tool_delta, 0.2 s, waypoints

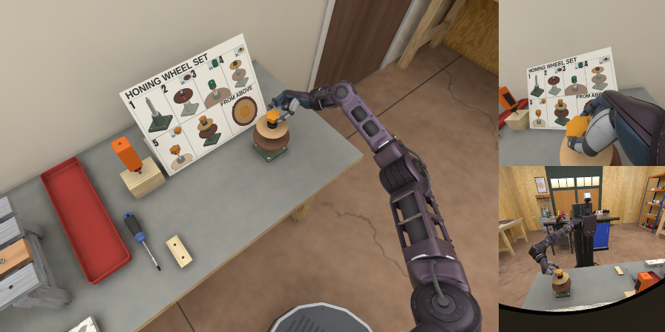R 70 668 559, -71 56 -42, -51 0 86, 21, tips 12 16 104, 12 63 105, 5 38 53, -9 36 47, -18 35 43. Base. Camera 846, -1 87 50, 100 1 0

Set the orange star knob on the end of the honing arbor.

R498500501500500500485t503532488i506468488m500500500r500500500l500500500 B500500500
